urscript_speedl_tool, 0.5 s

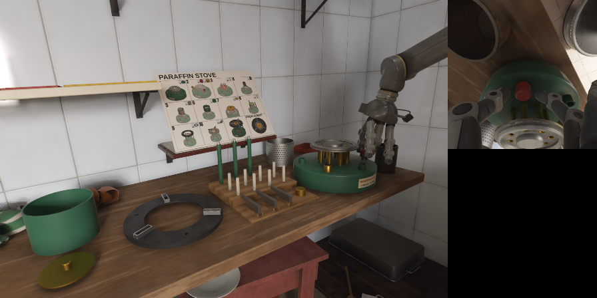R 479 253 840, -27 96 6, -20 0 -98, 45, tips 0 -34 175, 30 119 162, 0 33 178, -30 124 158. Base. Camera 355, -2 25 97, 100 6 0

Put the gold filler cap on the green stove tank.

speedl(in_tool([-0.004, 0.002, -0.011, 0.00, 0.00, 0.00]), a=5)
rq_move(180)
set_thumb([0.000, 0.000, 0.000])
set_index([0.000, 0.000, 0.000])
set_middle([0.000, 0.000, 0.000])
set_ring([0.000, 0.000, -0.002])
set_base([0.000, 0.000, 0.000])
